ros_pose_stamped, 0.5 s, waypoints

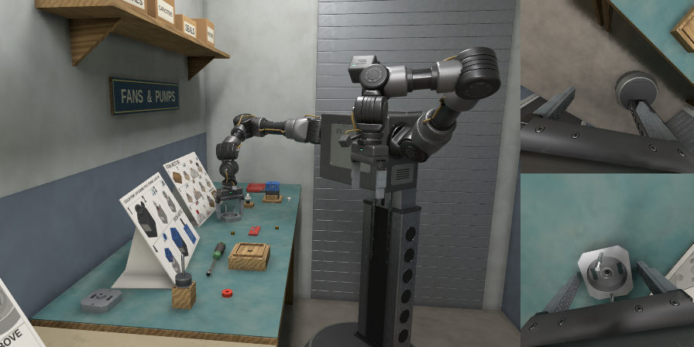R 414 -451 823, 0 0 -100, 100 -1 0, 102. L 426 372 1102, 0 0 -100, -26 -97 0, 110. Base. Camera 1228 1126 1344, -52 -84 -19, -85 53 0
right_pose: {position: {x: 0.4137, y: -0.4506, z: 0.8234}, orientation: {x: -0.710, y: -0.704, z: 0.001, w: 0.003}}
right_gripper: {position: 0.1020}
left_pose: {position: {x: 0.4265, y: 0.3724, z: 1.1022}, orientation: {x: 0.992, y: -0.129, z: -0.001, w: 0.001}}
left_gripper: {position: 0.1100}
base: {forward: 0.0000, left: 0.0000, turn_left: 0.000}

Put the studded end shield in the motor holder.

right_pose: {position: {x: 0.4136, y: -0.4507, z: 0.8229}, orientation: {x: -0.710, y: -0.704, z: 0.000, w: 0.003}}
right_gripper: {position: 0.0620}
left_pose: {position: {x: 0.4264, y: 0.3726, z: 1.1017}, orientation: {x: 0.992, y: -0.129, z: -0.001, w: 0.001}}
